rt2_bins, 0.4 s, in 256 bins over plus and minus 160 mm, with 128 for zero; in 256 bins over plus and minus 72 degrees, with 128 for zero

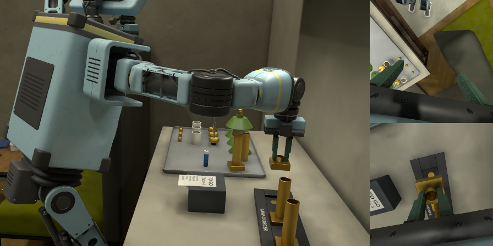R 381 -579 985, 0 0 -100, 70 -72 0, 24. L 353 249 1213, 0 0 -100, 0 100 0, 110. Base. Camera -516 -1195 1382, 62 73 -28, 77 -64 4

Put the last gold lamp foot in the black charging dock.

0 128 127 104 128 128 128 255 128 128 128 128 128 128 0 128 128 128
